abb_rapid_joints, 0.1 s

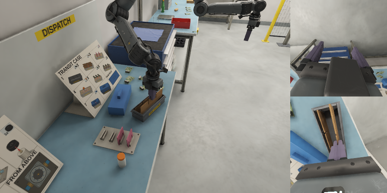R joints -40 16 34 100 -64 -53 135, 124 -462 100, 0 1 -100, 99 -13 -1, 3. L joints 7 3 12 93 9 -101 -22, 461 363 218, 0 0 -100, 0 -100 0, 94. Torso joints 739. Base. Camera 465 -1112 708, -39 66 -64, 86 51 -1
T_ROB_R: MoveAbsJ [-39.6,15.8,34.0,100.2,-63.7,-53.4,135.5], vmax, fine, tool0;
T_ROB_R: g_MoveTo 2.8;
T_ROB_L: MoveAbsJ [7.1,3.3,12.5,93.0,8.9,-100.8,-21.6], vmax, fine, tool0;
T_ROB_L: g_MoveTo 94.0;
Set_torso [738.8];
Set_base [0.0,0.0,0.0];

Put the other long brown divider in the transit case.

T_ROB_R: MoveAbsJ [-39.4,15.7,33.1,99.0,-61.4,-53.1,133.7], vmax, fine, tool0;
T_ROB_R: g_MoveTo 0.0;
